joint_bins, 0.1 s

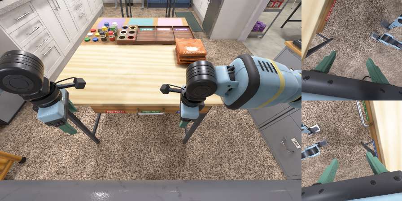R joints 111 36 -89 118 77 -89 0, 443 -124 852, 9 0 -100, 99 -13 9, 74. L joints 126 63 -99 128 91 -86 -5, 402 272 892, 0 0 -100, -94 -35 0, 80. Torso joints 376. Base. Head 0 53. Camera 200 0 1269, 61 0 -80, 0 -100 0

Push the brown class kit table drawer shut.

129 141 131 136 133 126 129 180 128 128 128 128 128 128 128 185 128 128 128 128 128 128
